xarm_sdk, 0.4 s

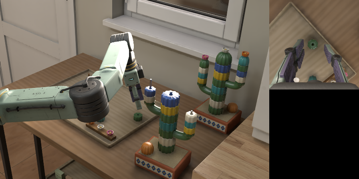R 753 -192 94, 17 -19 -97, -71 -70 1, 49. Base. Camera -208 -955 860, 67 54 -50, 64 -77 3
arm.set_servo_cartesian([752.5, -192.4, 94.2, 179.3, -14.7, -45.2])
arm.set_gripper_position(348)
base.move(0.0, 0.0, 0.0)

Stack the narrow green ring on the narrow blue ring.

arm.set_servo_cartesian([756.9, -190.0, 86.5, 179.7, -15.0, -45.3])
